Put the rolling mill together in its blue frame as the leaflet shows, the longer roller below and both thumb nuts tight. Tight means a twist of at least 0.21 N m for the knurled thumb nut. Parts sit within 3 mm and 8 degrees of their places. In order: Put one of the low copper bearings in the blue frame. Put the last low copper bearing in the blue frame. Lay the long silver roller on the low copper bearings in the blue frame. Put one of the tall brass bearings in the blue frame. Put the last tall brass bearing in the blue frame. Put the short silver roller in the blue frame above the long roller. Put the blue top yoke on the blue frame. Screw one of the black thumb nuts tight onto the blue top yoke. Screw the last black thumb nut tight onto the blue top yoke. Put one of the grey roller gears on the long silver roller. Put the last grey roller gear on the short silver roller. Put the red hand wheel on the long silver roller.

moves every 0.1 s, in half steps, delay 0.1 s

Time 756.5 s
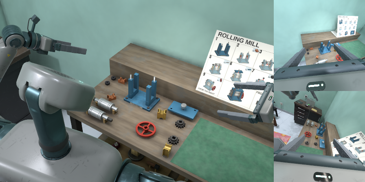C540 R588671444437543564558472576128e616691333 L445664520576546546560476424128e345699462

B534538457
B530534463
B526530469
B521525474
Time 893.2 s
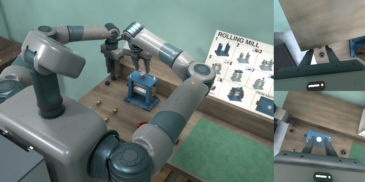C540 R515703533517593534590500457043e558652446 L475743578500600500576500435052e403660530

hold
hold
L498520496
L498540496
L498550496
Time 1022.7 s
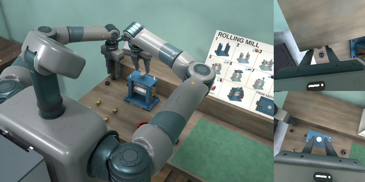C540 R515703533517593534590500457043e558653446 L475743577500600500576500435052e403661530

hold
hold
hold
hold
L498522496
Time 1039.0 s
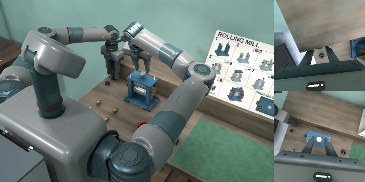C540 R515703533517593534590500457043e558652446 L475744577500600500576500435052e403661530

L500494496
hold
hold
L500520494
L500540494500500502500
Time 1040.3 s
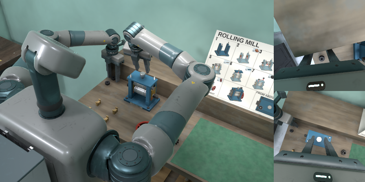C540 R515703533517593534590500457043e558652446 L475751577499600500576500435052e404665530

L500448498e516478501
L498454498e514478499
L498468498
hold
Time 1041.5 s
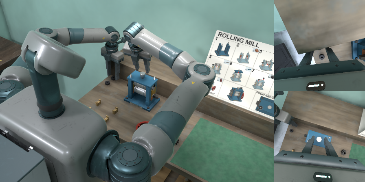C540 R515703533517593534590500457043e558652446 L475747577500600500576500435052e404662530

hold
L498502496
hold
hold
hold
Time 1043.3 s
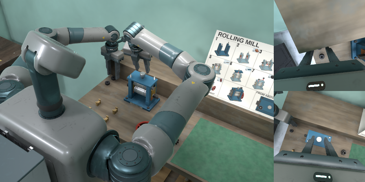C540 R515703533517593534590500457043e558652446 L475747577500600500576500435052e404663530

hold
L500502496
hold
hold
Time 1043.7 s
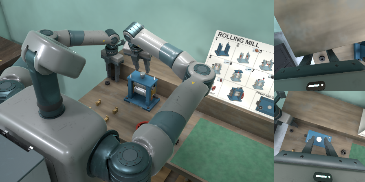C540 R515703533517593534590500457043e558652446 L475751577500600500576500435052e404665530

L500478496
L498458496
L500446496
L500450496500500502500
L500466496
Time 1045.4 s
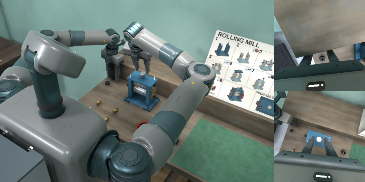C540 R515703533517593534590500457043e558652446 L475751578499600500576500435052e405665530

L500462498
L502448496
L502452494500500498500
L502466492
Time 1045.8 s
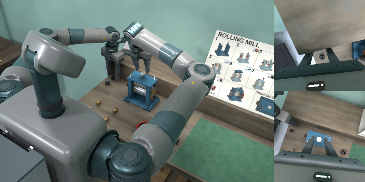C540 R515704533517593534590500457043e558652446 L475746578499600500576500435052e404662530

hold
hold
hold
hold
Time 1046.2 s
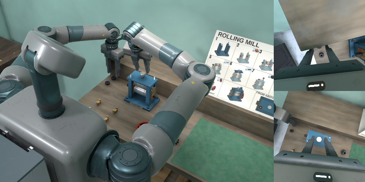C540 R515703533517593534590500457043e558652446 L475742577500600500576500435052e403661530

L498520498
L498538498
L498548498
L498542498
L498526498
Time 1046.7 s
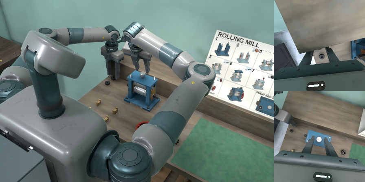C540 R515703533517593534590500457043e558652446 L475747578500600500576500435052e404663530

hold
L500502496
L500500496
hold
hold
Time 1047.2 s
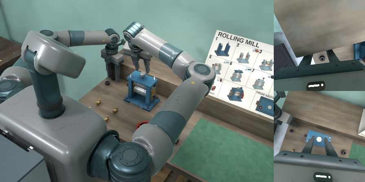C540 R515703533517593534590500457043e558652446 L475751578500600500576500435052e404665530

L500478498
L500458498
L500446498
L500452496e520474501
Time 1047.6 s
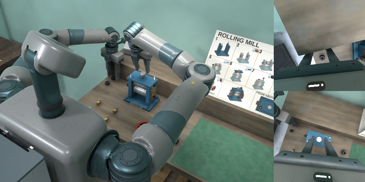C540 R515704533517593534590500457043e558652446 L475747578500600500576500435052e404664530

L500468496500500502500e524486499
hold
hold
hold
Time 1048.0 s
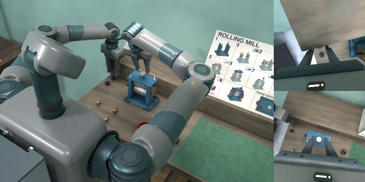C540 R515704533517593534590500457043e558653446 L475742578500600500576500435052e403660530

hold
L500520494
L500540492
L500552492
L500546494
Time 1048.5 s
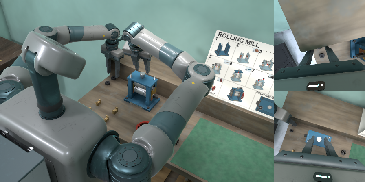C540 R515703533517593534590500457043e558653446 L475743578500600500576500435052e404661530

L500528496
hold
hold
hold
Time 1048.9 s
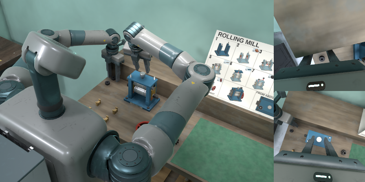C540 R515704533517593534590500457043e558653446 L475751577500600500576500435052e405664530

hold
L498480496
L496460496
L496448496
L496450494502500500500
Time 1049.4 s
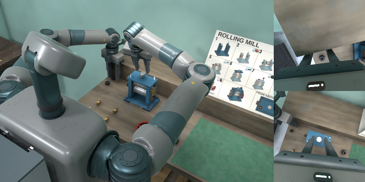C540 R515704533517593534590500457043e558653446 L475749577500600500576500435052e404663530

L498466494
L498482496
hold
hold
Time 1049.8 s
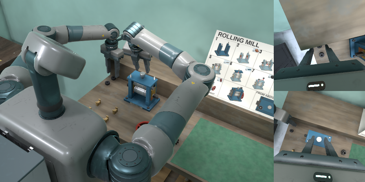C540 R515703533517593534590500457043e558653446 L474742577500600501576501435052e402660530

hold
L500518496
L502538498
L502550498
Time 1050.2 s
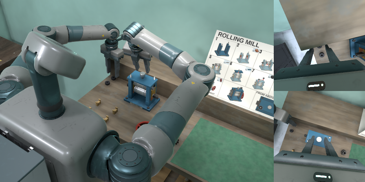C540 R515703533517593534590500457043e558653446 L474743577500600501576501435052e402660530

L502544498
L502528496500500498500
hold
hold
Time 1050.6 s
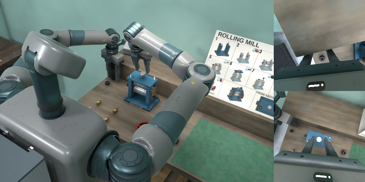C540 R515704533517593534590500457043e558653446 L475750577500600500576500435052e404664530

L500498496500500500500
L500498496
hold
L500488496
L498468496
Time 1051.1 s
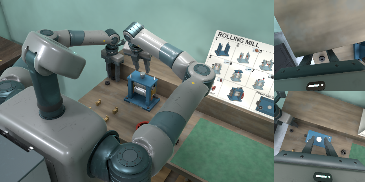C540 R515703533517593534590500457043e558653446 L475751577500600500576500435052e404665530

L500452496
L500448496
L500460496
L500476498
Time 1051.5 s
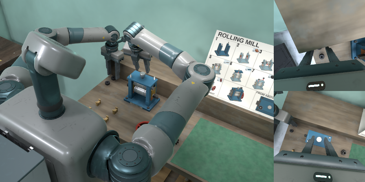C540 R515703533517593534590500457043e558653446 L475745577500600500576500435052e403662530

hold
hold
hold
hold
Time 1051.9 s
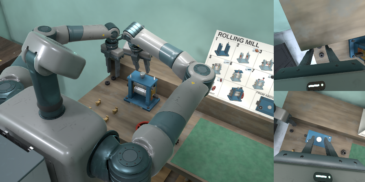C540 R515704533517593534590500457043e558653446 L475742577500600500576500435052e403660530

L498518496
L498540496
L498550496
L500544496
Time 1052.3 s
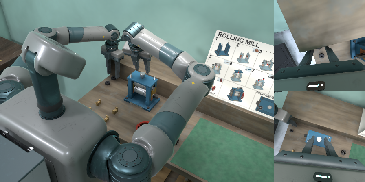C540 R515703533517593534590500457043e558653446 L475744577500600500576500435052e403662530

L500526494
L500514494
hold
hold
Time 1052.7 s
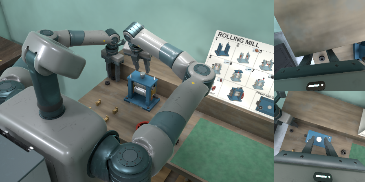C540 R515703533517593534590500457043e558653446 L475750577500600500576500435052e404665530

hold
L498478496
L498458496
L498446496
L498450496
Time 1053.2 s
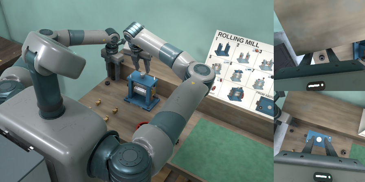C540 R515704533517593534590500457043e558653446 L475748577500600500576500435052e403664530

L498466496
hold
hold
hold
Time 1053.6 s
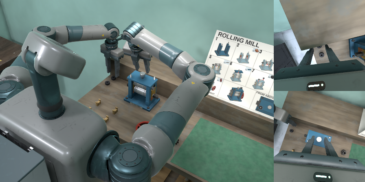C540 R515703533517593534590500457043e558653446 L475742577500600500576500435052e402660530

L500520498500500502500
L500542500
L500554500
L500548500500500500500
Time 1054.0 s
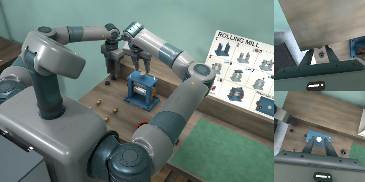C540 R515703533517593534590500457043e558653446 L475745577499600500576500435052e403662530

L500528498
L500514496e524510497
hold
hold
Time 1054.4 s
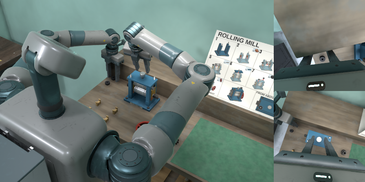C540 R515704533517593534590500457043e558653446 L475751578499600499576500435052e405665530

hold
hold
L500478496
L500460496
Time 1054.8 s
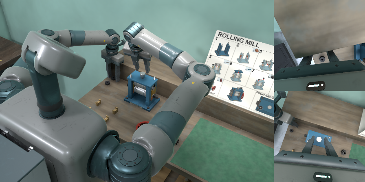C540 R515704533517593534590500457043e558652446 L475751578500600500576500435052e405664530

L500448494
L498450494
L498464494
hold
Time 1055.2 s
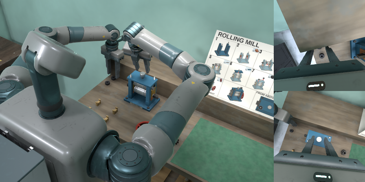C540 R515703533517593534590500457043e558652446 L475744577500600500576500435052e404661530

L500494496
hold
hold
hold
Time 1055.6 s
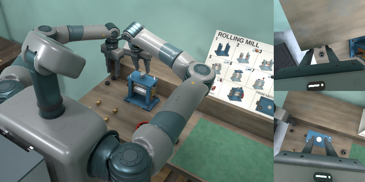C540 R515704533517593534590500457043e558652446 L475742577500600500576500435052e403660530

L498520496
L498540498
L498552496
L498544496
L498528496
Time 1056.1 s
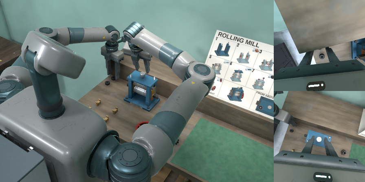C540 R515703533517593534590500457043e558652446 L475746577500600500576500435052e404663530

hold
hold
hold
hold
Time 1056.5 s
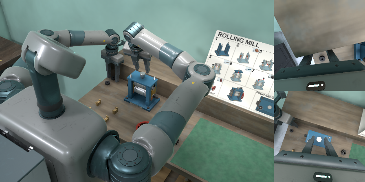C540 R515703533517593534590500457043e558652446 L474751577499600500576500435052e404665530

L500476496
L500456496
L502444498
L502448496
L502464496
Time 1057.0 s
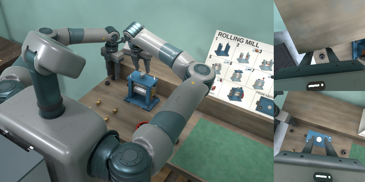C540 R515704533517593534590500457043e558652446 L474747578500600500576500435052e403662530

hold
hold
hold
hold
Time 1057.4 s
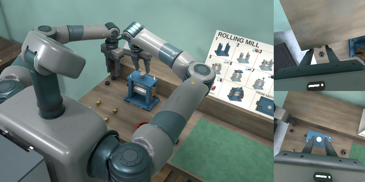C540 R515703533517593534590500457043e558652446 L475742577500600500576500435052e403660530

L498520496
L498542496
L498552496
L500546496
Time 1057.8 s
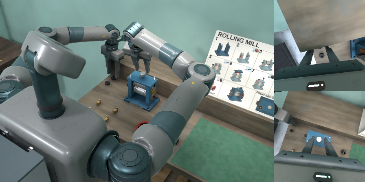C540 R515703533517593534590500457043e558652446 L475746577499600500576500435052e404661530

L500528496
hold
hold
hold
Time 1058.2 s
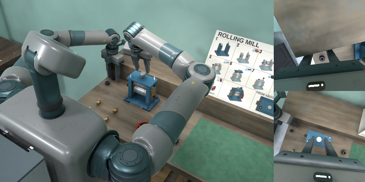C540 R515703533517593534590500457043e558652446 L475751577499600500576500435052e404665530

L500478496
L500460496
L500448496
L500452494
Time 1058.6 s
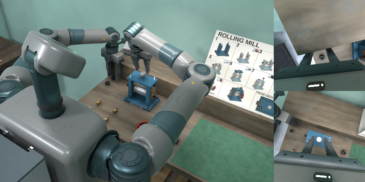C540 R515704533517593534590500457043e558652446 L475748577500600500576500435052e404663530

L500466496
L500482498500500498500
hold
hold
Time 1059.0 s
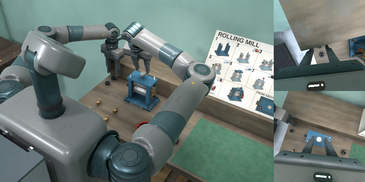C540 R515703533517593534590500457043e558652446 L475742577500600500576500435052e403660530

L500498496
hold
L500510496
L498532496
L496548496502502502500
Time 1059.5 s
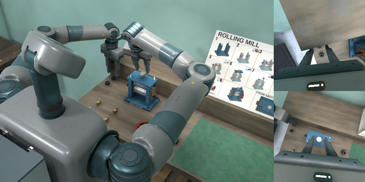C540 R515703533517593534590500457043e558652446 L475742577501600500576499435052e403661530

L496548496
L498536496
L500520496500500500500
hold
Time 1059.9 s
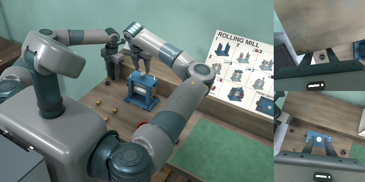C540 R515704533517593534590500457043e558652446 L474750577500600500575500434052e403664530

hold
hold
L500478496
L500458496
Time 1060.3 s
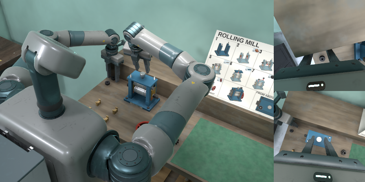C540 R515703533517593534590500457043e558652446 L474751577500600500575500434052e404665530

L502446496
L502450496
L500468496
L500482498
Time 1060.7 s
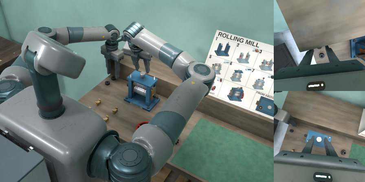C540 R515703533517593534590500457043e558652446 L475743577500600500575500434052e403662530

hold
hold
hold
L500520494
L500540494e526522497
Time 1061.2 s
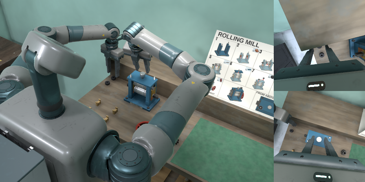C540 R515703533517593534590500457043e558652446 L475742577500600500575500434052e403661530

L500550494
L500542498
L500526496
hold
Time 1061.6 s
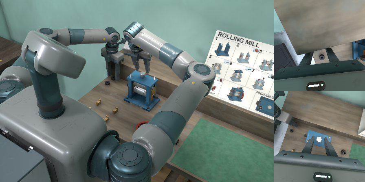C540 R515703533517593534590500457043e558652446 L475748577500600500575500434052e404663530

hold
hold
hold
L498480496
